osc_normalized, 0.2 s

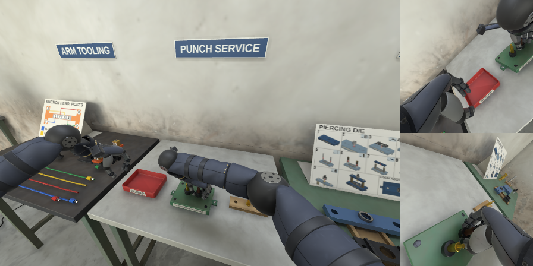R 575 36 47, 0 0 -100, 27 -96 0, 22, tips 15 27 125, 21 65 126, 4 64 126, -13 60 121, -28 62 109. L 556 341 163, 0 0 -100, -93 38 0, 30, tips 15 -24 124, 24 -70 126, 6 -69 125, -10 -40 66, -21 -39 60. Base. Camera 142 6 550, 89 5 -46, 6 -100 0

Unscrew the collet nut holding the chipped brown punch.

[0.002, 0.001, 0.000, 0.013, 0.002, 0.288, 0.90, 0.003, 0.045, -0.015, -0.003, -0.021, -0.009, 0.000, 0.000, 0.000, 0.000, 0.000, 0.000, 0.000, 0.000, 0.000, 0.000, 0.000, 0.000, 0.000, 0.000, 0.000, 0.37, 0.000, 0.000, 0.000, 0.000, 0.000, 0.000, 0.000, 0.000, 0.000, 0.000, 0.000, 0.000, 0.000, 0.000, 0.000, 0.000, 0.000, 0.000]
